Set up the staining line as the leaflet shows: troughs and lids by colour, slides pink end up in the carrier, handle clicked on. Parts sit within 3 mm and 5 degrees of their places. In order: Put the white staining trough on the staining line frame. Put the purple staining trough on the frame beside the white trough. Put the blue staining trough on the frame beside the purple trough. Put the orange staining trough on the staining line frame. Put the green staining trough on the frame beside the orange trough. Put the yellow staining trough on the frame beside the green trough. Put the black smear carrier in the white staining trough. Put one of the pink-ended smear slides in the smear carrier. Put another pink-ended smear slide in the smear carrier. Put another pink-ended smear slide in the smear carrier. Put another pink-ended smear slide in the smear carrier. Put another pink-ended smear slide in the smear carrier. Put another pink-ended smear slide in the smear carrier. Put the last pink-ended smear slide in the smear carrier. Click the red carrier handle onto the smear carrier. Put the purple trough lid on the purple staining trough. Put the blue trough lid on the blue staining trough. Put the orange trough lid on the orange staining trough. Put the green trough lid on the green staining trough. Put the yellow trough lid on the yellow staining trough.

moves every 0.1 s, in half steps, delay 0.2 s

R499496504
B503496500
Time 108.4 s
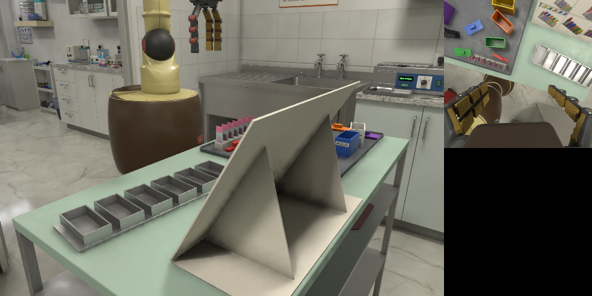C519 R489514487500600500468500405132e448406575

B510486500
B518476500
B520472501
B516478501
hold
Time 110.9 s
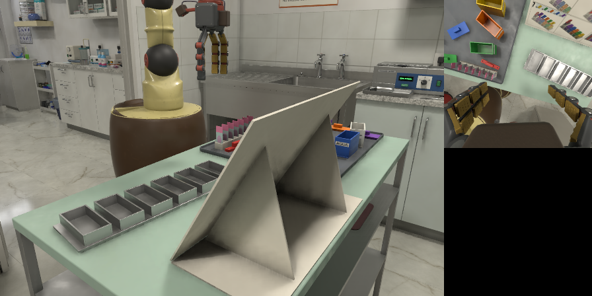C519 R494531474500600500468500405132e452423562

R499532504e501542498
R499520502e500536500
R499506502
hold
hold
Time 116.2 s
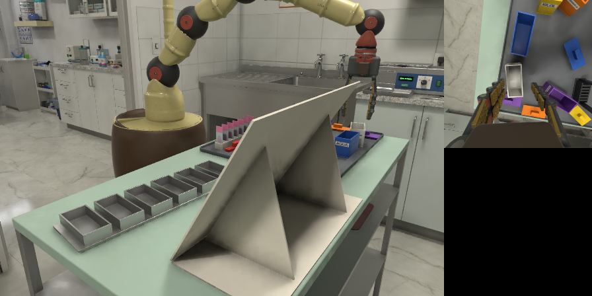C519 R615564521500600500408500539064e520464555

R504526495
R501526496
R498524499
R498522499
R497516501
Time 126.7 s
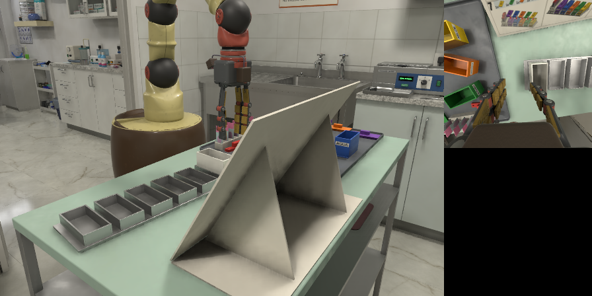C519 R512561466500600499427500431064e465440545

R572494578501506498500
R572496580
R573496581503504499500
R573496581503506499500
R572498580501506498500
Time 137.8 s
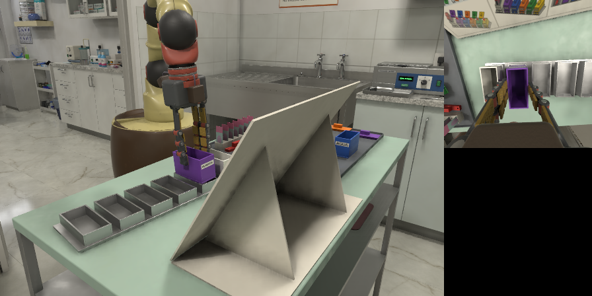C519 R483570437509600503430508429045e456449524

R507510505496498511500
R503516503498500506500
R501516503499500502500
R500514504
R500510504
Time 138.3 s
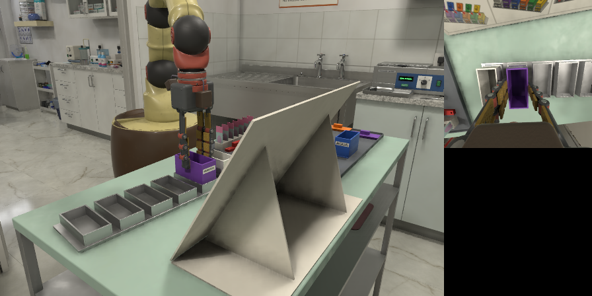C519 R484573437501600500430501429045e459450524

R499504504
R499500502
hold
hold
R499500502500500500514
R499500502500500500511
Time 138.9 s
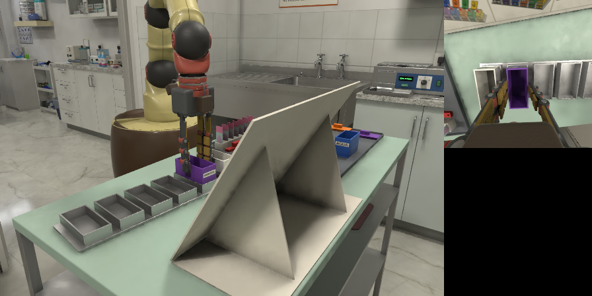C519 R484575437501600500430501428045e459451523

hold
hold
hold
R499496504
hold
hold
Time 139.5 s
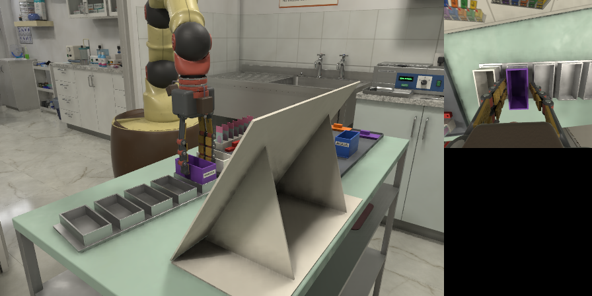C519 R484575437501600500430501428056e459451523

hold
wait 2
R499482504
R500466504
R505452504
R513446510500504500508
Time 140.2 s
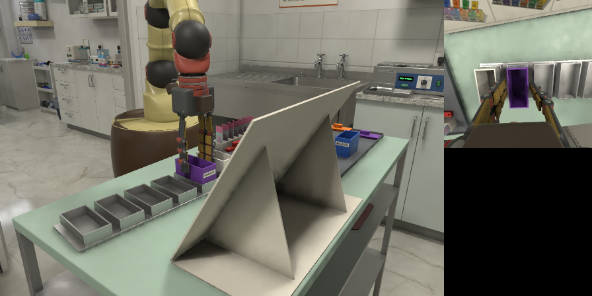C519 R484572437501600500430501428056e459450525

R539446522500512500500
R566454535500520500500
R584466544500528500500
R589478546500534500500
R591488547500536500500
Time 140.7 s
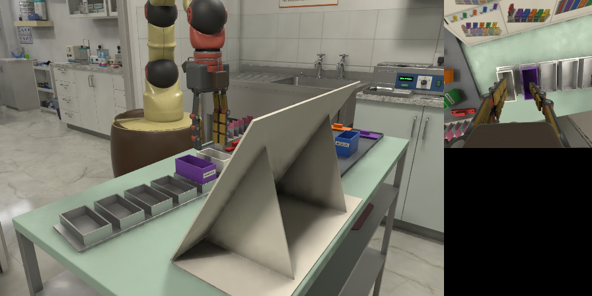C519 R498561444501600499421500439060e462445532

R591494547501538498500
R592496550501538498500
R592496550501536498500
R592496550501536498500
R590496549501536498500
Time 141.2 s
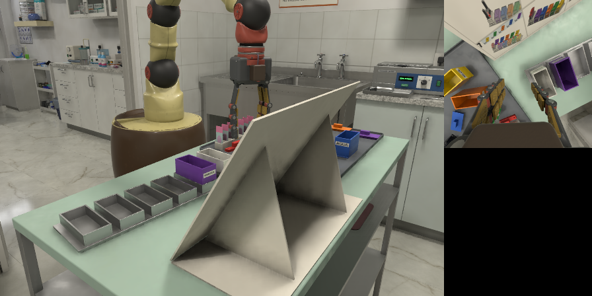C519 R523560456500600499405500470064e472445537

R591496547501536498500
R593496548501536498500
R593496548501538498500
R592498550501538498500
R592496550501536498500
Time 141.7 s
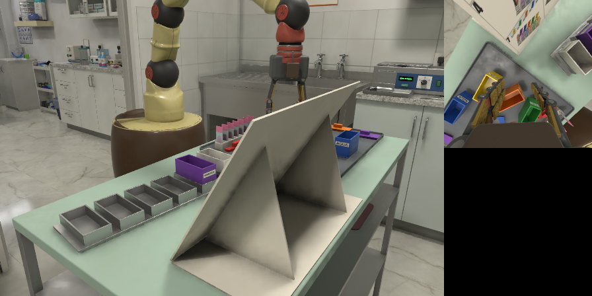C519 R548559469500600500400500504064e483447540

R590496549501536498500
R591496547501536498500
R593496548501536498500
R592498550499536497500
R590502549499536497500
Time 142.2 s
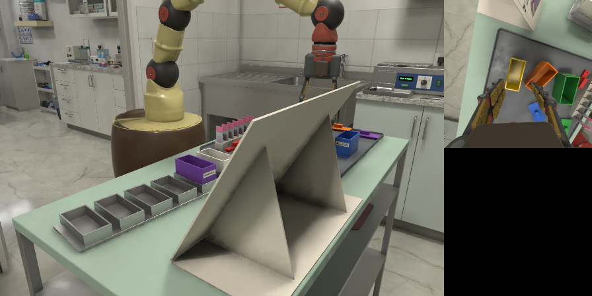C519 R574559482500600500407499537064e496453542

R586506545501532498500
R576510541501526498500
R560518533501516498500
R542520523501508498500
R521518513
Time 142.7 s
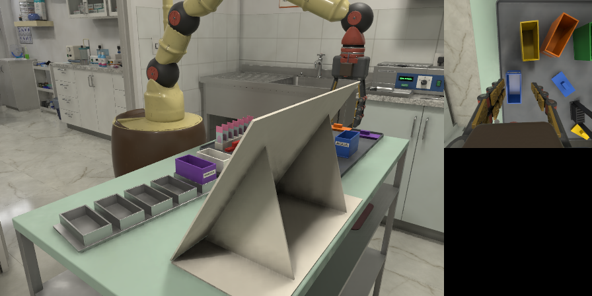C519 R596562493499600500420499560064e509461544

R505514504
R497506501499500497500
hold
hold
hold
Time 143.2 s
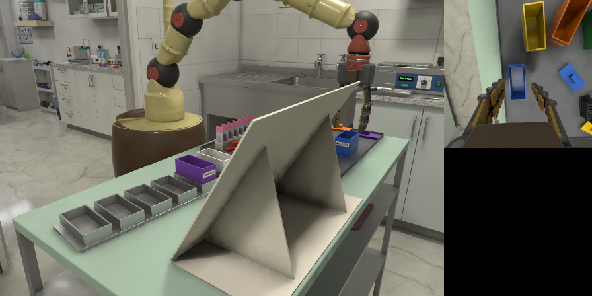C519 R599566494500600500421500562064e511463544

hold
hold
hold
R496496499
hold
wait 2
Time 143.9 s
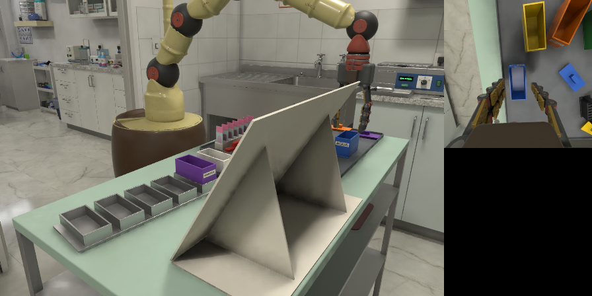C519 R598566494500600500421500561064e511463544

R497508503
R499522504
R499532504
R499534502
R497526501
